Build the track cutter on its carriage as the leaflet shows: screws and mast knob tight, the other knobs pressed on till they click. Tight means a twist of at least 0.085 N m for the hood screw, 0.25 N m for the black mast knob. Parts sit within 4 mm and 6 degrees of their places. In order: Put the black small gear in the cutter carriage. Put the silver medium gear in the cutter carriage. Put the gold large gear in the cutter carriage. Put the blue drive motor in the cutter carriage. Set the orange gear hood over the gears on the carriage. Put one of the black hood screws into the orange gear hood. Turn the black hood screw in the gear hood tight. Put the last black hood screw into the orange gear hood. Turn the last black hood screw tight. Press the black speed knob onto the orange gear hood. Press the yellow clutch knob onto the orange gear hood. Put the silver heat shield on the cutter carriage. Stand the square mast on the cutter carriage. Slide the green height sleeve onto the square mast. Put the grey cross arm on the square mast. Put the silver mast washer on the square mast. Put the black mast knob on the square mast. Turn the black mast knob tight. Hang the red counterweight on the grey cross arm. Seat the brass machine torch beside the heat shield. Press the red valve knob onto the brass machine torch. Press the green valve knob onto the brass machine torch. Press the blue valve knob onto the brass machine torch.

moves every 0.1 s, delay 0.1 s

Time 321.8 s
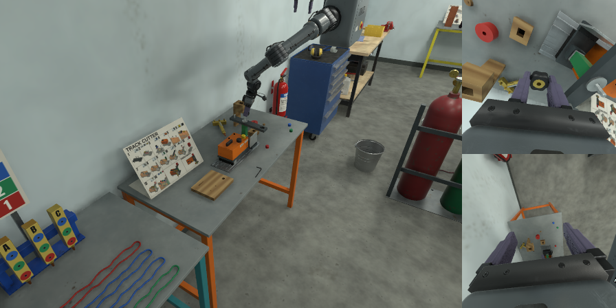C535 R622590809500600500584500445094e697512826 L522721684479598506473501404036e556609626

L495467458500489500500
L495472461500490500500
L495478466500491500500
L496488475500493500500
L498498484500496499500
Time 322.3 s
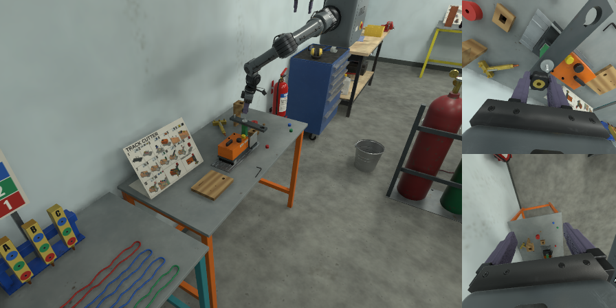C535 R622590809500600500584500445094e697512826 L519706663479598502492501400036e563594611

L499506492500498500500
L499511497
L500510500
L500506500
hold
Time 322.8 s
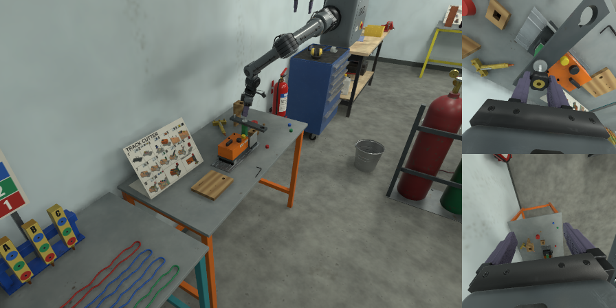C535 R622590809500600500584500445094e697512826 L518710660479598502494501400036e564594610

hold
L500500500
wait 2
L500501500
L500503500
L501504500500500501500
L501504500
